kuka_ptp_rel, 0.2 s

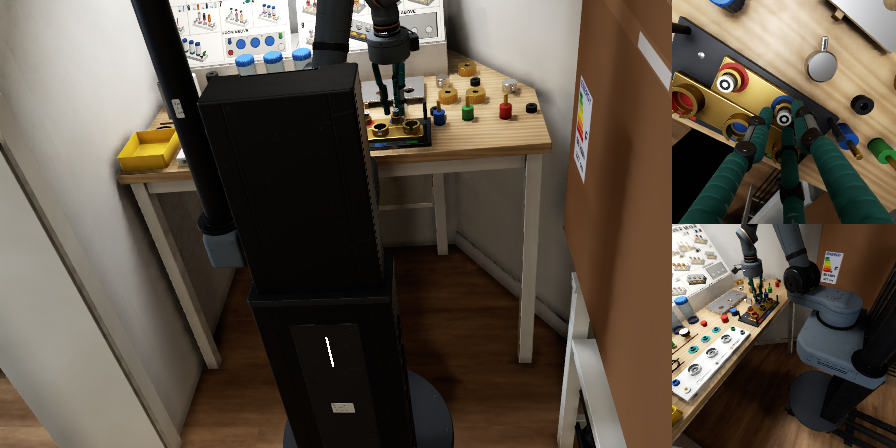R joints 5 14 23 120 -12 44 74, 512 -117 882, 0 0 -100, 97 -25 0, 28. Torso joints 712. Base. Camera -930 -234 1632, 78 18 -60, 11 -98 -15

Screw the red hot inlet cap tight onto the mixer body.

PTP_REL {A1 0.13, A2 -0.37, A3 -1.26, A4 -0.67, A5 -0.63, A6 2.29, A7 -0.90}
